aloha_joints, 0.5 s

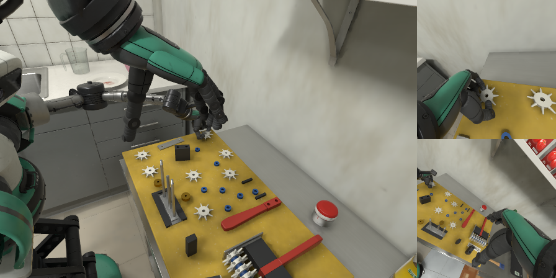R joints 17 130 37 92 -55 89 -155, 395 -302 434, 0 0 -100, 100 0 0, 96, tips 15 -12 123, 21 106 124, 4 106 125, -13 107 122, -28 104 102. L joints 92 29 -77 82 46 -76 94, 686 89 71, 21 -31 -93, -83 -56 0, 15, tips 17 -25 106, 17 -65 108, 6 -44 66, -10 -40 59, -21 -39 53. Torso joints 214. Base. Camera 299 -564 613, 42 69 -59, 87 -49 6
[1.605, 0.509, -1.344, 1.426, 0.803, -1.330, 1.649, 0.15, 0.017, -0.025, 0.106, 0.017, -0.065, 0.108, 0.006, -0.044, 0.066, -0.010, -0.040, 0.059, -0.021, -0.039, 0.053, 0.302, 2.277, 0.639, 1.611, -0.968, 1.558, -2.710, 1.00, 0.015, -0.012, 0.123, 0.021, 0.106, 0.124, 0.004, 0.106, 0.125, -0.013, 0.107, 0.122, -0.028, 0.104, 0.102, 0.214, 0.000, 0.000, 0.000]

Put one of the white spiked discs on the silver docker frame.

[1.720, 0.460, -1.299, 1.623, 0.926, -1.570, 1.711, 0.00, 0.018, -0.030, 0.105, 0.019, -0.059, 0.105, 0.006, -0.045, 0.064, -0.011, -0.042, 0.056, -0.021, -0.041, 0.052, 0.300, 2.276, 0.639, 1.611, -0.968, 1.557, -2.710, 1.00, 0.015, -0.012, 0.123, 0.021, 0.106, 0.124, 0.004, 0.106, 0.125, -0.013, 0.107, 0.122, -0.028, 0.104, 0.102, 0.214, 0.000, 0.000, 0.000]
